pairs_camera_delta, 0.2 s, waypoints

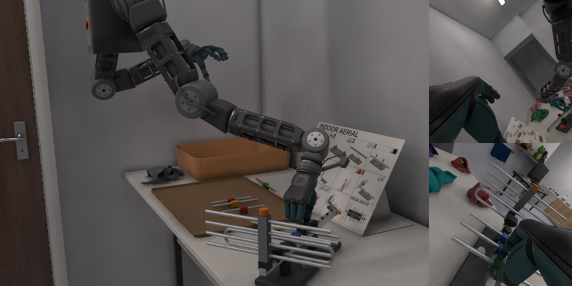R 222 215 1332, 2 98 18, -56 16 -81, 4, tips 14 33 124, 16 58 125, 7 45 63, -10 43 56. L -3 -272 1958, 45 79 -42, -39 59 70, 96, tips 15 12 123, 21 -106 124, 4 -106 125, -13 -107 122. Base. Camera 579, -4 -98 -20

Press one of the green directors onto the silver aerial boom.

R: position x=+0 y=-6 z=+4 rotation rx=+0.0 ry=-0.1 rz=+0.0 grip=-4 thumb thumb_x=+1 thumb_y=+2 thumb_z=+0 index index_x=+0 index_y=-1 index_z=+0 middle middle_x=+0 middle_y=+0 middle_z=+0 ring ring_x=+0 ring_y=+0 ring_z=+0 | L: position x=+0 y=+1 z=+0 | base forward=+0 left=+0 turn_left=+0.0
